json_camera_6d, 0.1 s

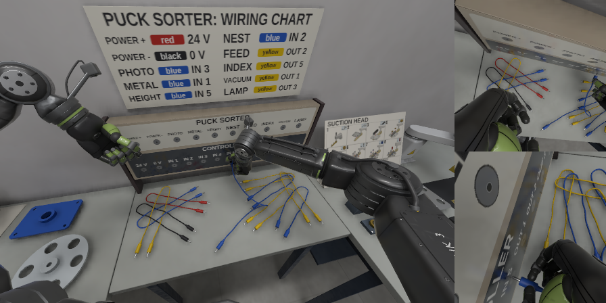R 15 50 667, -64 24 73, 75 39 53, 1, tips 16 34 106, 19 56 108, 6 45 63, -10 43 56, -22 42 51. L -216 9 402, 84 53 13, 34 -33 -88, 13, tips 17 -27 107, 17 -67 108, 6 -43 74, -10 -40 66, -22 -39 60. Base. Head 13 40. Camera 598, 0 -76 -65
{"right": {"position": [0.015, 0.050, 0.667], "rotation": [0.156, -0.890, 0.428, 0.751, 0.388, 0.534], "gripper": 0.001, "thumb": [0.016, 0.034, 0.106], "index": [0.019, 0.056, 0.108], "middle": [0.006, 0.045, 0.063], "ring": [-0.010, 0.043, 0.056], "little": [-0.022, 0.042, 0.051]}, "left": {"position": [-0.216, 0.009, 0.402], "rotation": [0.422, -0.784, 0.456, 0.343, -0.327, -0.881], "gripper": 0.013, "thumb": [0.017, -0.027, 0.107], "index": [0.017, -0.067, 0.108], "middle": [0.006, -0.043, 0.074], "ring": [-0.010, -0.040, 0.066], "little": [-0.022, -0.039, 0.060]}, "base": [0.000, 0.000, 0.000], "head": [0.228, 0.698]}

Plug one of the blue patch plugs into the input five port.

{"right": {"position": [0.016, 0.044, 0.669], "rotation": [0.157, -0.894, 0.421, 0.751, 0.384, 0.537], "gripper": 0.000, "thumb": [0.018, 0.042, 0.103], "index": [0.020, 0.047, 0.103], "middle": [0.006, 0.045, 0.063], "ring": [-0.010, 0.043, 0.055], "little": [-0.021, 0.041, 0.051]}, "left": {"position": [-0.215, 0.009, 0.402], "rotation": [0.423, -0.783, 0.456, 0.344, -0.326, -0.880], "gripper": 0.013, "thumb": [0.017, -0.027, 0.107], "index": [0.017, -0.067, 0.108], "middle": [0.006, -0.043, 0.074], "ring": [-0.010, -0.040, 0.065], "little": [-0.021, -0.039, 0.060]}, "base": [0.000, 0.000, 0.000], "head": [0.227, 0.698]}
